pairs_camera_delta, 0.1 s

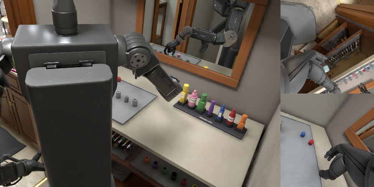R -29 -110 1396, -9 82 56, -14 -57 81, 36, tips 12 15 104, 20 63 105, 5 64 105, -8 34 56, -18 33 50. L -390 253 1017, 54 -61 58, -15 -75 -65, 81, tips 13 10 103, 18 -89 104, 3 -90 105, -11 -90 102, -24 -88 86. Base. Camera 1621, 8 -83 -56

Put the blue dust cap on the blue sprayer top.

R: position x=-68 y=-14 z=+35 rotation rx=+0.6 ry=-4.7 rz=-3.7 grip=-1 thumb thumb_x=+0 thumb_y=+0 thumb_z=+0 middle middle_x=+0 middle_y=-1 middle_z=+0 ring ring_x=+0 ring_y=+0 ring_z=-1 little little_x=+0 little_y=+0 little_z=+0 | L: position x=+0 y=+0 z=+0 rotation rx=+0.1 ry=+0.0 rz=+0.0 index index_x=+0 index_y=+0 index_z=+0 | base forward=+0 left=+0 turn_left=+0.0
